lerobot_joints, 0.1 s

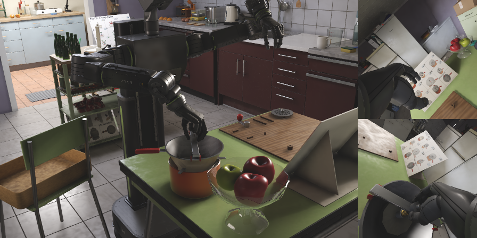R joints 101 45 -106 82 106 -48 -13, 619 -190 182, 0 -2 -100, 70 71 -2, 19, tips 12 23 104, 20 53 106, 5 55 105, -9 36 49, -18 35 44. L joints 115 67 -81 113 80 -73 39, 522 257 399, 25 -5 -97, -95 17 -26, 42, tips 12 -12 104, 20 -66 105, 5 -67 105, -8 -34 55, -18 -33 50. Torso joints 650. Camera 1502 -818 671, -78 51 -37, 56 83 -4
{"right_j1.pos": 101.4, "right_j2.pos": 45.1, "right_j3.pos": -105.7, "right_j4.pos": 82.0, "right_j5.pos": 105.6, "right_j6.pos": -47.9, "right_j7.pos": -13.2, "right_grip.pos": 23, "right_thumb_x.pos": 12.0, "right_thumb_y.pos": 23.0, "right_thumb_z.pos": 104.1, "right_index_x.pos": 19.6, "right_index_y.pos": 53.1, "right_index_z.pos": 105.6, "right_middle_x.pos": 4.8, "right_middle_y.pos": 55.3, "right_middle_z.pos": 104.8, "right_ring_x.pos": -8.6, "right_ring_y.pos": 35.7, "right_ring_z.pos": 49.0, "right_little_x.pos": -18.5, "right_little_y.pos": 34.8, "right_little_z.pos": 44.2, "left_j1.pos": 114.9, "left_j2.pos": 67.1, "left_j3.pos": -81.5, "left_j4.pos": 112.8, "left_j5.pos": 80.0, "left_j6.pos": -73.2, "left_j7.pos": 38.9, "left_grip.pos": 52, "left_thumb_x.pos": 12.5, "left_thumb_y.pos": -12.0, "left_thumb_z.pos": 104.4, "left_index_x.pos": 20.3, "left_index_y.pos": -66.3, "left_index_z.pos": 104.9, "left_middle_x.pos": 5.4, "left_middle_y.pos": -66.5, "left_middle_z.pos": 105.1, "left_ring_x.pos": -8.4, "left_ring_y.pos": -33.8, "left_ring_z.pos": 55.1, "left_little_x.pos": -18.2, "left_little_y.pos": -32.6, "left_little_z.pos": 50.1, "t1.pos": 650.1}

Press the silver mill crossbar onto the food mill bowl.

{"right_j1.pos": 102.1, "right_j2.pos": 45.1, "right_j3.pos": -105.2, "right_j4.pos": 81.9, "right_j5.pos": 105.9, "right_j6.pos": -49.0, "right_j7.pos": -13.1, "right_grip.pos": 4, "right_thumb_x.pos": 13.0, "right_thumb_y.pos": 27.0, "right_thumb_z.pos": 103.1, "right_index_x.pos": 19.1, "right_index_y.pos": 50.4, "right_index_z.pos": 104.9, "right_middle_x.pos": 4.8, "right_middle_y.pos": 53.3, "right_middle_z.pos": 103.8, "right_ring_x.pos": -8.6, "right_ring_y.pos": 34.7, "right_ring_z.pos": 50.0, "right_little_x.pos": -17.5, "right_little_y.pos": 33.8, "right_little_z.pos": 45.2, "left_j1.pos": 114.9, "left_j2.pos": 67.1, "left_j3.pos": -81.5, "left_j4.pos": 112.8, "left_j5.pos": 80.0, "left_j6.pos": -73.2, "left_j7.pos": 38.9, "left_grip.pos": 52, "left_thumb_x.pos": 12.5, "left_thumb_y.pos": -12.0, "left_thumb_z.pos": 104.4, "left_index_x.pos": 20.2, "left_index_y.pos": -66.3, "left_index_z.pos": 104.9, "left_middle_x.pos": 5.4, "left_middle_y.pos": -66.4, "left_middle_z.pos": 105.1, "left_ring_x.pos": -8.3, "left_ring_y.pos": -33.6, "left_ring_z.pos": 54.4, "left_little_x.pos": -18.0, "left_little_y.pos": -32.6, "left_little_z.pos": 50.1, "t1.pos": 650.1}
